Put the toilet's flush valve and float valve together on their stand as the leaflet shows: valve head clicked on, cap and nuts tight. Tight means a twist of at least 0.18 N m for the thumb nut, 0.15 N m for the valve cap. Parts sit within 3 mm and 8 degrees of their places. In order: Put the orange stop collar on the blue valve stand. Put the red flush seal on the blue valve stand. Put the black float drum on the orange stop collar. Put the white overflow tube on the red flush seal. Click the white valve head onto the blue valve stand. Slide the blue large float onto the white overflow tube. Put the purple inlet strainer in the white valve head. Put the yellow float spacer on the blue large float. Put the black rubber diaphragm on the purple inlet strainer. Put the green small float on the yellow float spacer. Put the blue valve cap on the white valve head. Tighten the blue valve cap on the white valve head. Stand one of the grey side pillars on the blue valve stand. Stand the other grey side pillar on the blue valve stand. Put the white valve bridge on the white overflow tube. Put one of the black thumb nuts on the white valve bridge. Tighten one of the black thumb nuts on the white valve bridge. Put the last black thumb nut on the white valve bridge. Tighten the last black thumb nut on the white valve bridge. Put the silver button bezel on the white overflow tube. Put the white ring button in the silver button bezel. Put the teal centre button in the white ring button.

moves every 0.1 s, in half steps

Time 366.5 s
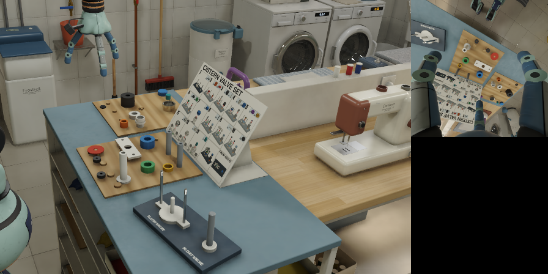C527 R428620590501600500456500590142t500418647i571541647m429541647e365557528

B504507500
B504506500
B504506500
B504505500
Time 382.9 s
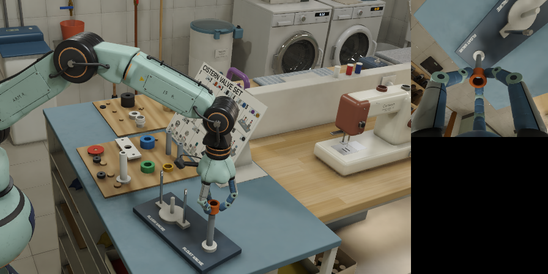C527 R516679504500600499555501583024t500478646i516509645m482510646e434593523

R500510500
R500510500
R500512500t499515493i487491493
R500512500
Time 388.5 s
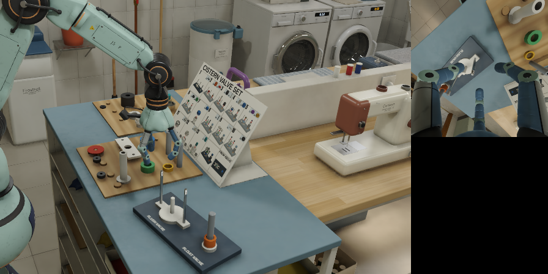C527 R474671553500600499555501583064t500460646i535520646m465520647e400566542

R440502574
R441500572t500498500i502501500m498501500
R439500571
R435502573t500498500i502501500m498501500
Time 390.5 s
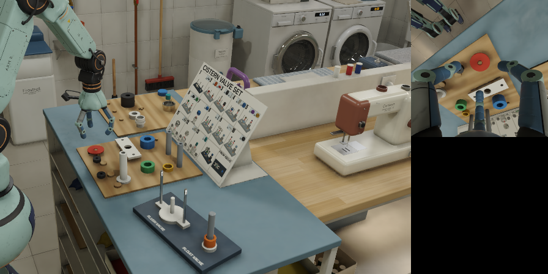C527 R416695622500600499556501583076t500454646i540523646m460523646e389568569

R499542504502500500500
R502532502
R502522500
R500512500
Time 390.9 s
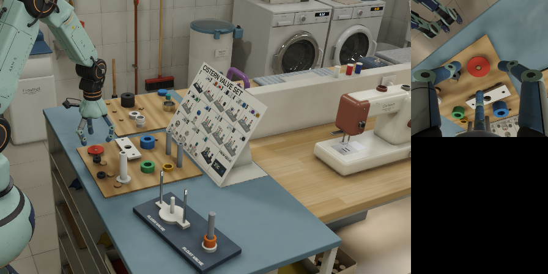C527 R416701623500600499556500583076t500454646i540523646m460523646e391571574

hold
hold
hold
R502506498
R504512499t500501500i499499500m501499500
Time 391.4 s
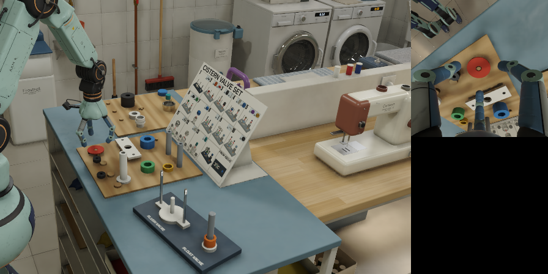C527 R416703623500600500556500583076t500454646i540523646m460523646e392572574

R504518499i499500500m500499500
R504524501m501499500
R502530500t500504500i494497500m506497500
R502530500t500501500i499500500m501500500
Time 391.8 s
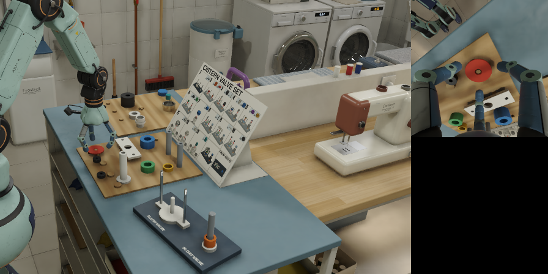C527 R417708623500600500556500583070t500456646i537522646m463521646e394574577

R500524500
R498518500
R498514500
R500508500
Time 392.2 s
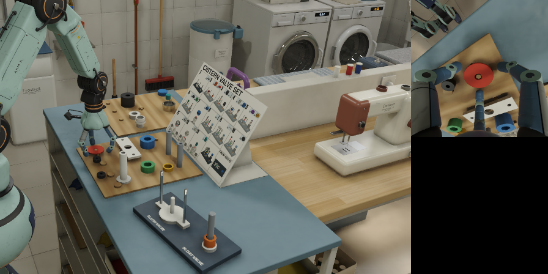C527 R417712623500600500556500583073t500455646i538522646m462522646e395577580

R500504500
hold
hold
Rt500505500i496497500m504497500
hold
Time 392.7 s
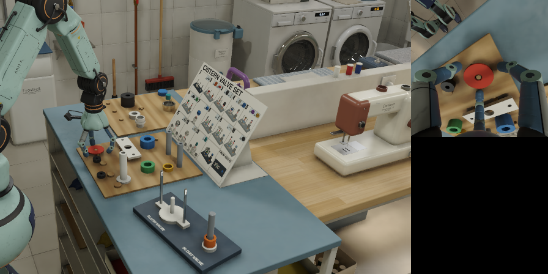C527 R417712623500600500556500583071t500456646i538522646m462522646e396577580

Ri496497500m504497500
Rt500504500i496498500m504498500
Rt500504500i496498500m504498500
Rt500504500i496498500m504498500
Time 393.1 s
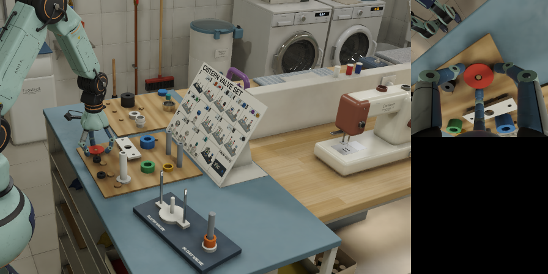C527 R417712623500600500556500583059t500462646i533519646m467519646e396577580

Rt500504500i496498500m504498500
Rt500504500i496498500m504498500
Rt500499500i496498500m501500500
Rt500503499i496497499m505497499
Rt500508498i491494497m510494497
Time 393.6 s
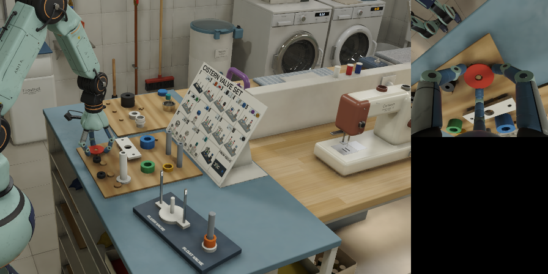C527 R417712623500600500556500583053t500465646i530517647m470517647e396577580

Rt500512497i487492495m515492495
Rm513492495
hold
hold
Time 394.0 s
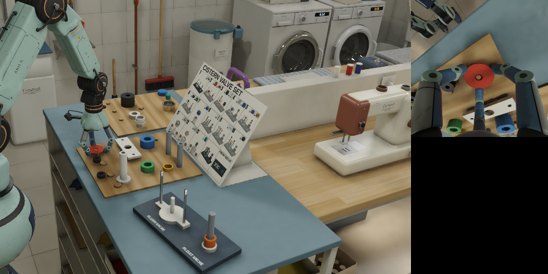C527 R417712623500600500556500583051t500466646i529517646m472516646e396577580

R500492500
R500482500
R500468502500498500500
R498456502500496500500
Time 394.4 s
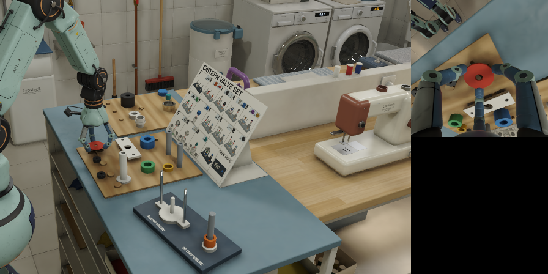C527 R417708623500600500555500583051t500466646i529517646m472516646e394575578

R498442498
R501432494500496500500
R505418493500494500500
R511410488500494500500
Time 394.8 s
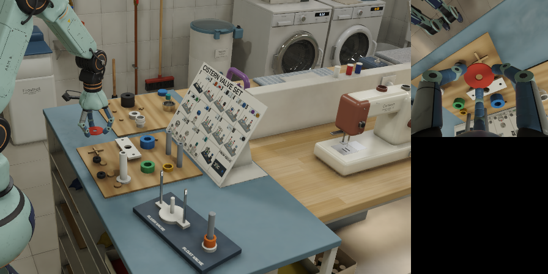C527 R418690622500600500552500586051t500466646i529517646m472516646e389568568

R521410478498492502500
R533416468498488502500
R548432454500486500500
R556454444500484500500
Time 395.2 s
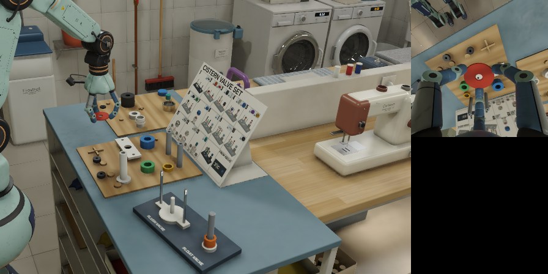C527 R426674613500600501544499590051t500466646i529517646m472516646e384562556

R562474437498482500500
R565486431498482500500
R562492427498484500500
R560494426498484498500
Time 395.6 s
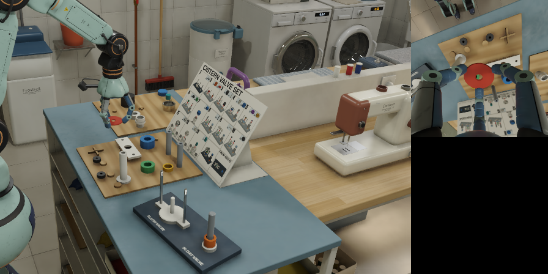C527 R439671598499600500531500595051t500466646i529517646m472516646e384561550

R559496428498484498500
R562498427498484500500
R559502428498482500500i488491496m511493497
R557504428498482498500
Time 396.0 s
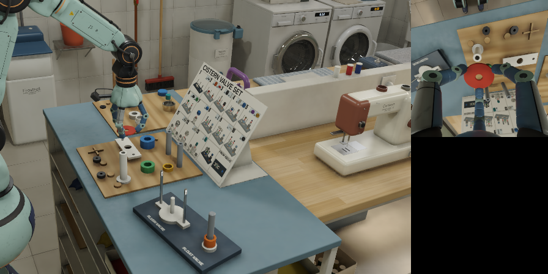C527 R451670581500600500518500598051t500466646i529516646m472516646e386561547

R560500424498484498500
R560496424498484500500
R562500423498484500500
R564502425498484498500
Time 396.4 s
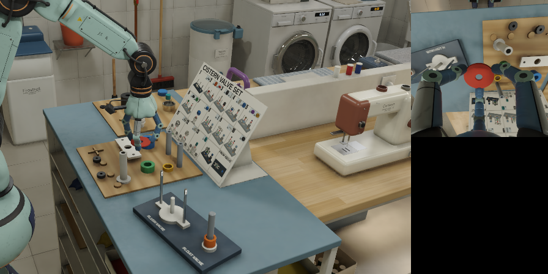C527 R464670564500600500506500600051t500466646i529516646m472516646e392563545

R564502425498482500500
R562502425498482500500
R564502427498484498500
R562500433498484498500
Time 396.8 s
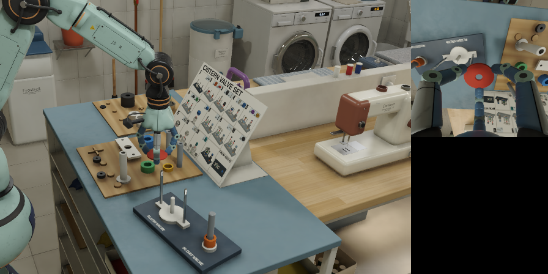C527 R478670548500600500493500600051t500466646i529516646m472516646e401566542

R560500436498484500500
R553500441498486500500
R540508453500490498500
R527520465500492498500
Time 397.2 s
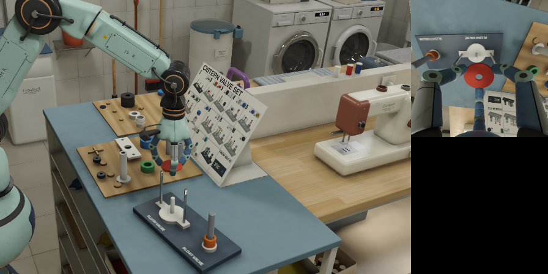C527 R488671536500600501484499599051t500466646i529516646m472516646e409570538

R516528481
R507526493
R502518500
R500508502
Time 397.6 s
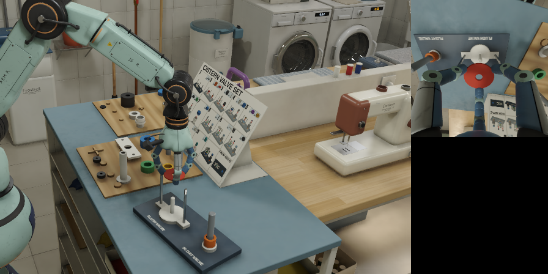C527 R489676535500600500482500598051t500466646i529516646m472516646e413572537

R498504502m510492496
hold
hold
hold
R500504502
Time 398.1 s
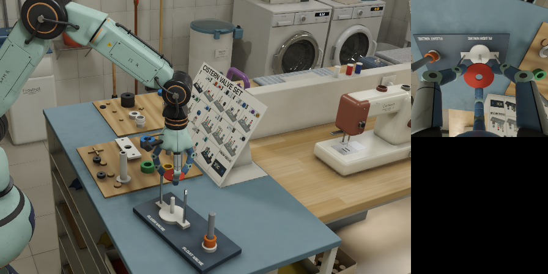C527 R489676535500600500483500598051t500466646i529516646m471515646e413572537

R500512502
R500522502
R502530502
R502540502
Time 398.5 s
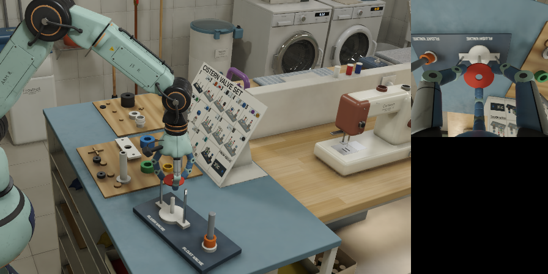C527 R489682535500600500483500598051t500466646i529516646m471515646e415574537

R499546504
R500544502
R498540500
R498530502
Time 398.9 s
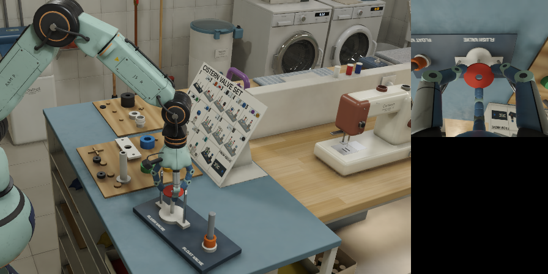C527 R489691536500600500483500598051t500466646i529516646m471515646e419577537

R498522502
R500514502
R502508500
hold
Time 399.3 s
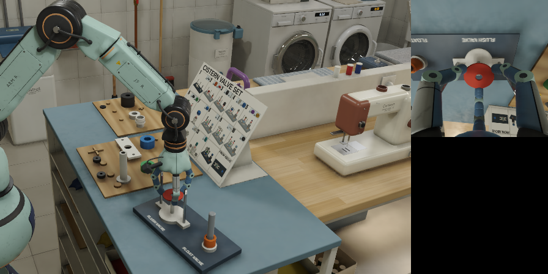C527 R489694536500600500483500598051t500466646i529516646m471515646e421578538

R500502500
hold
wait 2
R500504502
R500508502
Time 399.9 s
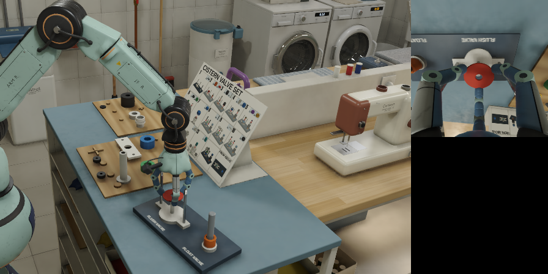C527 R489694536500600500483500598051t500466646i529516646m471515646e421578538

R500510500
R500510500
R500512500
R500498500i488491496m510494497
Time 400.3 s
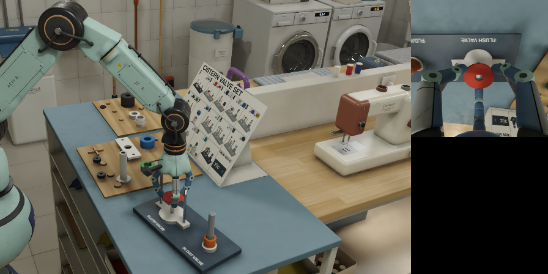C527 R489696536500600500483500598050t500466646i529516646m472515646e422579538

hold
R500500500
hold
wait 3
R500498500
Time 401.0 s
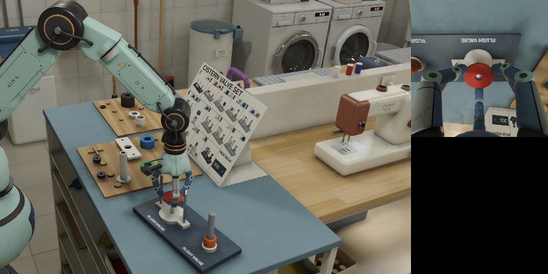C527 R489695536500600500483500598051t500465646i529516646m472516646e421579538

R498498498
R500500498t500512497
hold
R502504498
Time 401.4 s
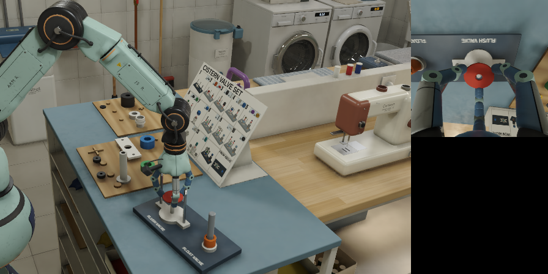C527 R489695536500600500483500598051t500466646i529516646m472516646e421579538

R500506498
R498506500
R498508500
R500510500
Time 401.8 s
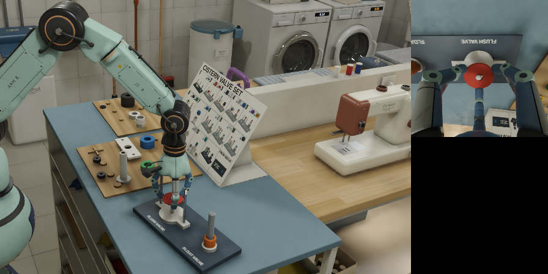C527 R489697536500600500483500598051t500466646i529516646m472516646e422579537

R500508498
R500508498
R500510498
R502510500
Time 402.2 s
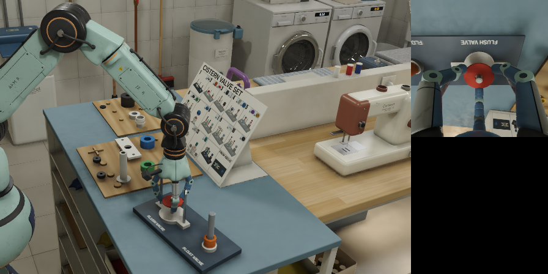C527 R489699535500600500483500598051t500466646i529516646m472516646e423580537

R502510502
R500510502
R498512500
R500512500
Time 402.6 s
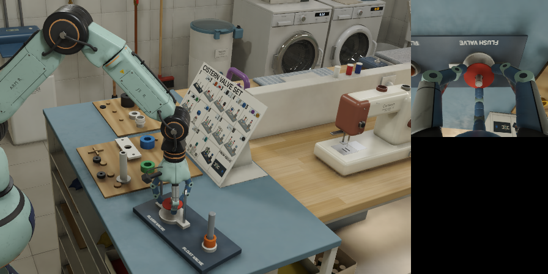C527 R489701535500600500483500598051t500466646i529516646m472516646e424581537

R502512500
R502512500
R500512500
R500512500
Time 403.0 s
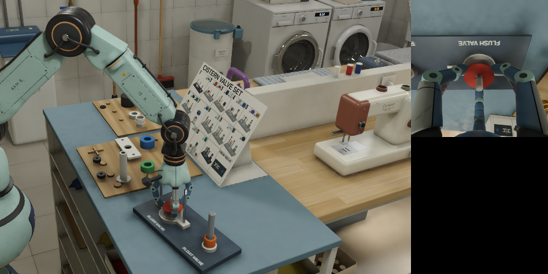C527 R489704535500600500483500598051t500466646i529516646m472516646e425582537

R500512500
R500510500t501512496i488490495m509494497
R498506500
hold
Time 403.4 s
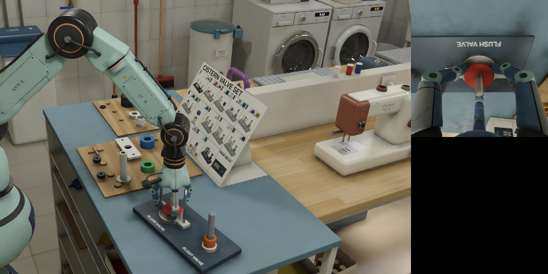C527 R489706535500600500483500598051t500466646i530516646m472516646e426583537

R500500500
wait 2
Rt500507498i492494497m505496498
Rt500501500i499499500m501499500
Rt500498500i502501500m499501500
Rt500496500i503502500m497502500
Rt500493500i507504500m492505500
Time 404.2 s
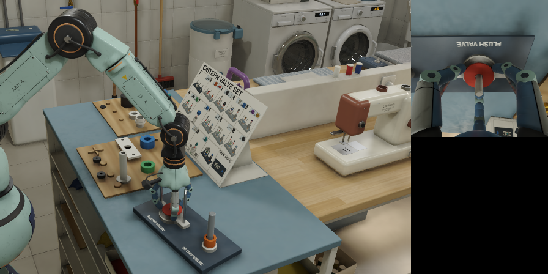C527 R489706535500600500483500598057t500462646i532518646m469517646e426583537

Rt500492500i507504500m492505500
Rt500495500
Ri502502500
R500498500
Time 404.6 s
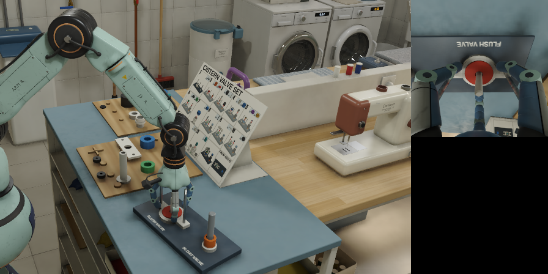C527 R489706535500600500483500598071t500456646i538521646m462522646e426583537

R500490500
R500480498
R500468498
R500456498
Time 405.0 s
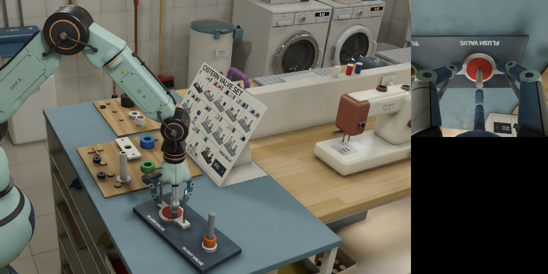C527 R489702535500600500483500598071t500456646i538522646m462522646e424581537

R500444500
R500436500
R502426498
R502418498
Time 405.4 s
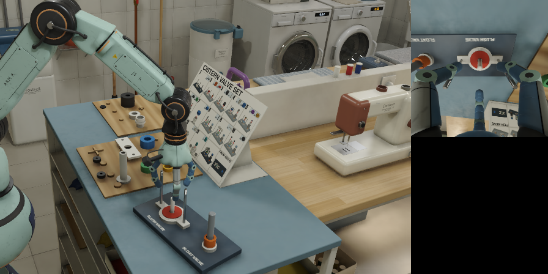C527 R489685535501600500483500598071t500456646i538522646m462522646e418576537

R500416500
R496420509500498500500t500499500i502501500m499501500
R488436530500494500500
R482452551500492502500t500498500m498501500
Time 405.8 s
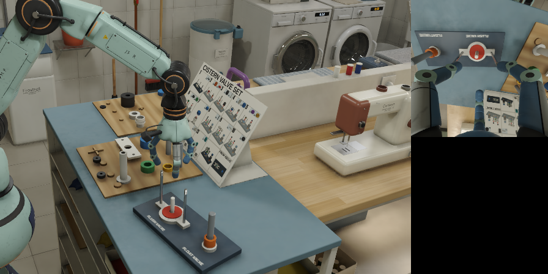C527 R488669539501600500480500598073t500455646i539522646m462522646e410570538

R477472563500492502500t500498500i502501500
R476486560500492500500t500498500i502501500m498501500
R478488551500492500500t500498500
R482488541m498501500
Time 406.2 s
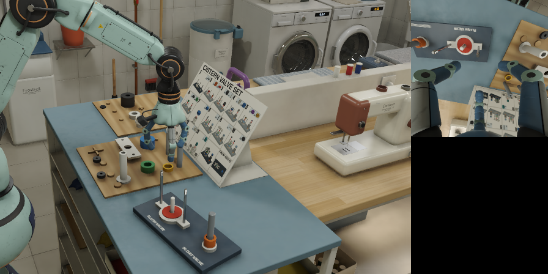C527 R483666550501600499475501597077t500453646i540523646m460523646e404568542

R487492532502496502500i501501500
R491496525502496500500
R495498513
R497498505500498500500
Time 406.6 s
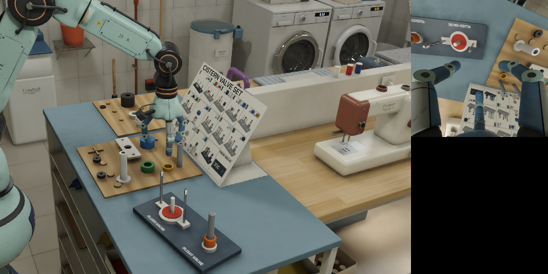C527 R481665556501600500473500596079t500453646i541524646m459524646e403567543

hold
hold
hold
B500502500
B500506500
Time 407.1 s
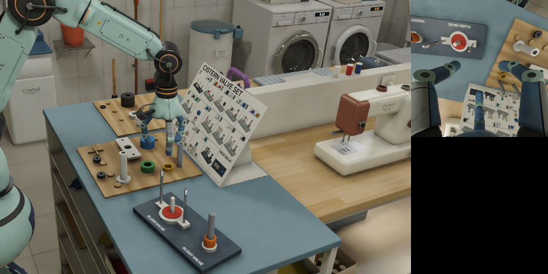C527 R481665556500600500472500596079t500453646i541524646m459524646e403567544

B499511500
B499516500
B498520500
B498524500
